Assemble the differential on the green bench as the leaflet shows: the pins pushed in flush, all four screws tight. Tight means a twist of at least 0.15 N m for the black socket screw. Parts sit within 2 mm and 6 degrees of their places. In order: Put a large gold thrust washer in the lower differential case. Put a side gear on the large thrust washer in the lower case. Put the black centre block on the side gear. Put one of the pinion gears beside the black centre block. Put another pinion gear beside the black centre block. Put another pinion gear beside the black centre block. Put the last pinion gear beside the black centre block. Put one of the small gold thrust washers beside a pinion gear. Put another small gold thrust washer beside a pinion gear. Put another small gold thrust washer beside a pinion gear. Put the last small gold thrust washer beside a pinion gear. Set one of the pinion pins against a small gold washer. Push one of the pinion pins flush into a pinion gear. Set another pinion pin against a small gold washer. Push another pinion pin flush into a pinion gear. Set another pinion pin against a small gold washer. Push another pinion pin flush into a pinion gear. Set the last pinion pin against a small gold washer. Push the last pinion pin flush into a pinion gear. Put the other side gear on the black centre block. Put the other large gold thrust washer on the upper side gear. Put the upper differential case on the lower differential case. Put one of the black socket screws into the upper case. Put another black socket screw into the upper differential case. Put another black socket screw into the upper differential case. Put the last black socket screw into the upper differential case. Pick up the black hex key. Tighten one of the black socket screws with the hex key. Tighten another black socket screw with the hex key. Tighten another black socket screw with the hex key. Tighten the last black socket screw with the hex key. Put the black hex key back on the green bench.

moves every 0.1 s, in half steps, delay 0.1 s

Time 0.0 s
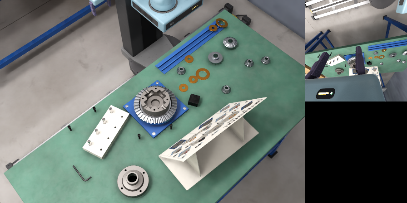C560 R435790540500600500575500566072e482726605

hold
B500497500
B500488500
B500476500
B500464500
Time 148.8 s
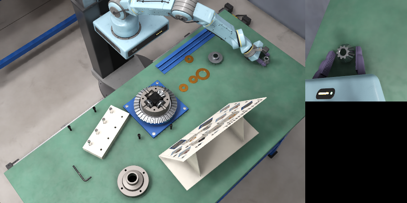C560 R622861504574560468460500408050e520780525

hold
R500500500500500500496
hold
R500502500500500500493
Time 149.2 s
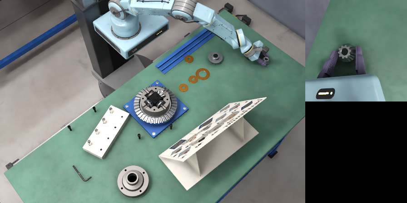C560 R622861504574560468460500408045e520780525

hold
hold
R500502498500500502490
hold
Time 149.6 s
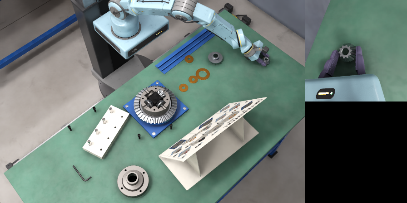C560 R622861504574560468460500408044e521780525

hold
hold
R500502500
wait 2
R500496502
R500488502
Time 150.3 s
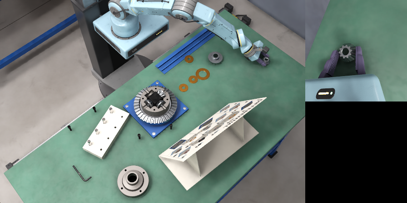C560 R622861504573560468460500408044e521779525

R500478502
R498474502
R498468502
R496466500
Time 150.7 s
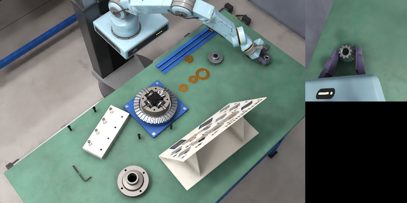C560 R622855504573560468460500408044e520775528

R494462500
R492464497
R488466497502502502500
R480472493504502506500
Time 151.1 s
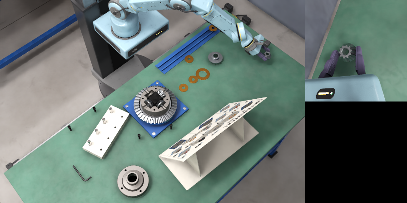C560 R620848503572561468459500409044e517769532

R473478490505502508500
R467482488505504510500
R467486488505504510500
R473484490505502508500
